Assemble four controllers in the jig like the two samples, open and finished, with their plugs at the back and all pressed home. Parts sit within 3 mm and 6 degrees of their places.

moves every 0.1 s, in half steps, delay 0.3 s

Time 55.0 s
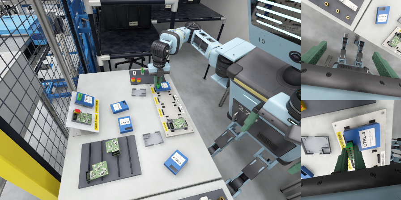C545 R512638423501600501598499522014e559584483 L570581295500600500450500587110e607556234

R500522500
R500524500
R500520500
hold
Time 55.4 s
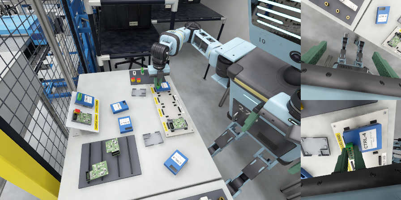C545 R512641424501600501598499522014e559584483 L571581295500600500451500587110e607556234

hold
R500506500
R500498500500500498515
R500496500
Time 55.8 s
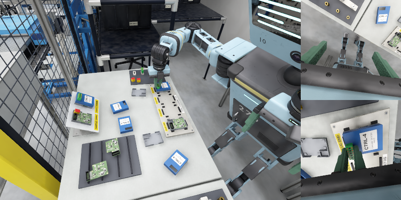C545 R512641424501600501598499522014e560584483 L571581295500600500451500587110e607556234

hold
hold
R500498498
R498488500
